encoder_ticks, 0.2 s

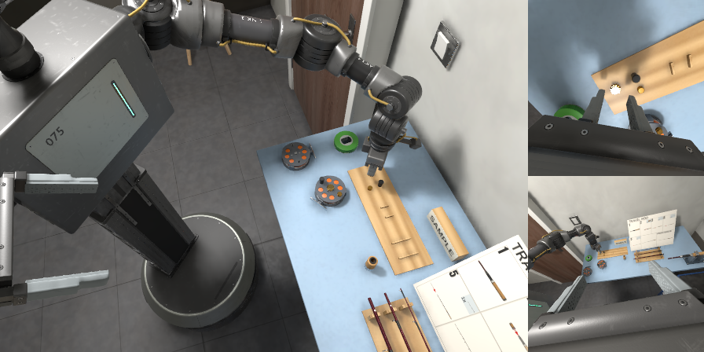R joints 131 55 -59 144 -69 21 -22, 366 -159 629, 54 61 -58, 75 -66 -1, 110. L joints 65 37 -75 52 -77 -15 -74, 584 424 57, 0 0 -100, 11 -99 0, 40. Torso joints 913. Base. Camera 643 -173 999, -31 39 -87, 87 49 -9
3541,2668,1376,3683,1266,2288,1795,110,2785,2474,1196,2641,1173,1875,1211,40,913,0,0,2048

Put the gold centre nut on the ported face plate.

3540,2668,1376,3682,1266,2288,1794,110,2771,2462,1188,2610,1199,1880,1189,40,913,0,0,2048
